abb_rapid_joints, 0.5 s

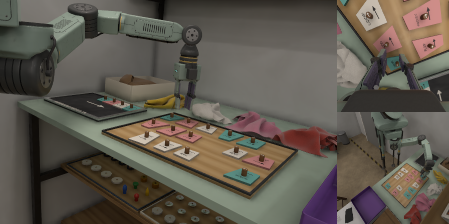R joints -65 111 94 91 69 87 -114, 740 170 78, -1 0 -100, -100 1 1, 32. Torso joints 542. Base. Camera 248 -711 319, 43 86 -26, 90 -42 9
MoveAbsJ [-64.8,110.7,93.7,91.1,69.4,86.6,-114.1], vmax, fine, tool0;
g_MoveTo 31.7;
Set_torso [542.0];
Set_base [0.0,0.0,0.0];

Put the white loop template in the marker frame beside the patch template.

MoveAbsJ [-50.2,109.3,96.9,84.0,70.1,85.5,-121.6], vmax, fine, tool0;
Set_base [-0.2,-0.2,0.0];
